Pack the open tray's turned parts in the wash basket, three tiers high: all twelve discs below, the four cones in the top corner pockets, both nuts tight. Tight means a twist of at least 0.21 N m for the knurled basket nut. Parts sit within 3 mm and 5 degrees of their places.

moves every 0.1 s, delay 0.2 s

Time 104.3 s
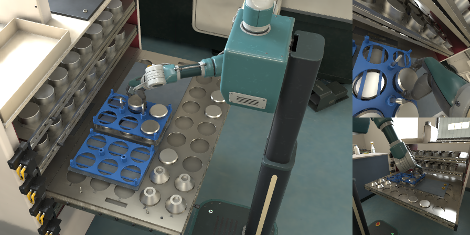C547 R461824575498600501434498575068t515506625i524590626m506589625r490543556l478542551e561769572

hold
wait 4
R501504498e500499503
R501509498
R501511499
R500510498
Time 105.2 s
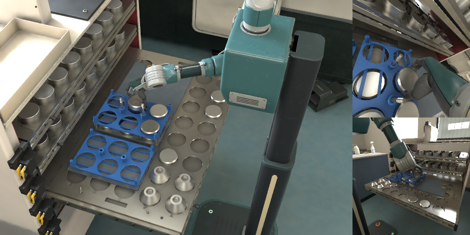C547 R461825575498600501434499575068t515506625i524590626m506589625r490543556l478542551e561769573

R501509498
R500506499t501526497i499486500m500487498
R500503500t500509500i500495500m500496500
Rt500499500i500501500m500501500
R501500499i500502500m500502500
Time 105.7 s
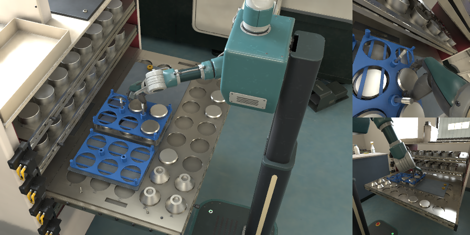C547 R461830575498600500434498575069t515506625i524590626m506589625r490543556l478542551e560769572

Rt500499500i500502500m500502500
Rt500499500i500502500m500502500
Rt500494500i500505500m500505500r500499501l500499501
Rt500493500i500506500m500506500r500499502l500498504
Rt500495500i500504500r500498506l500499503
Ri500501500m500502500r500499504l501498503
Ri500499500r500497504l501499504
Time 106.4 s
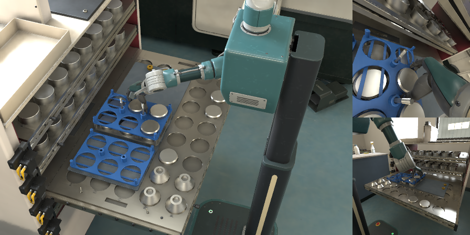C547 R461830575498600501434498575085t515497625i524597626m506596625r490542557l478540554e560769572

Rr500498503l501499504
Rr500499503
Rl500500502
R501498499r500501501
R503490499r500501501
R508483499r500501501
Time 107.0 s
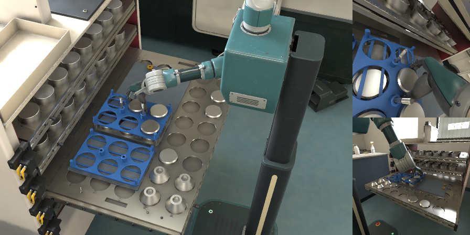C547 R461830575498600501434498575086t515496625i524597626m506597625r490539564l479539559e560769572

R524482501500502500500r500501502
R542486502500504500500r500500501
R553490502500506500500e545490510
R556493502500507500500e547487509
R556497502500507499500e547484507
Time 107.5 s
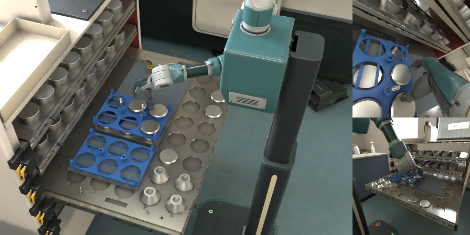C547 R470824576498600501436498577086t515496625i524597626m506597625r490540566l479539559e569768574

R557499502500507499500e547482504
R557501502500508500500e547480503
R557503503500508500500
R557505503500508499500
R556508503500508499500
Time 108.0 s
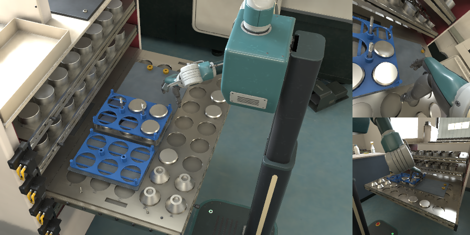C547 R500822577498600500446499584086t515496625i524597626m506597625r490540566l479539559e594759577

R555511503500507500500e538473497
R553515502500507500500e534473496
R549519502501506500500e527478493
R542522502501505499500
R528522501500503499500
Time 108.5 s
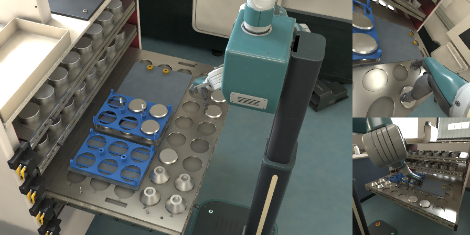C547 R529827579498600500458499591086t515496625i524597626m506597625r490540566l479539559e615746575

R514519501500502500500
R505511500500501500500
R501504499
hold
hold
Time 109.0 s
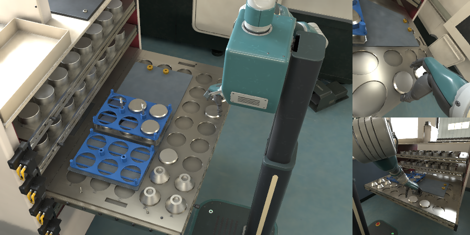C547 R542836580498600500463499593086t515496625i524597626m506597625r490540566l479539559e621743571

hold
hold
hold
R498500500
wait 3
R500507499
R500514500500500499500
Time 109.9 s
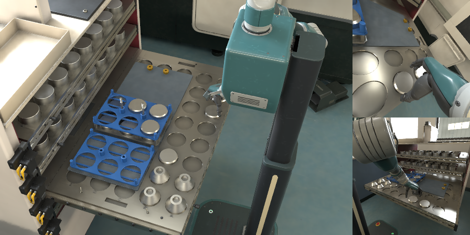C547 R542837580499600500463499593086t515496625i524597626m506597625r490540566l479539559e620744571

R499516500
R499514500t500502500i500498500m500498500
R499511500t500504500
R500507499t500513501i500494501m500493500r500501498l500501498
R500503499t500502500i500499500m500498500r499500500l501500500
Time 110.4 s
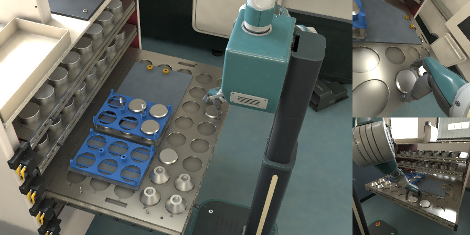C547 R542842580500600500463500593085t515497625i524596626m506597625r490540566l479539559e619747569

Rt500498499i500501499m500501500r500500501l500500501
Rt500496499
Rt500498500i500497500m500495501
R499502500i500494500m500495500
Ri500494500m500495500
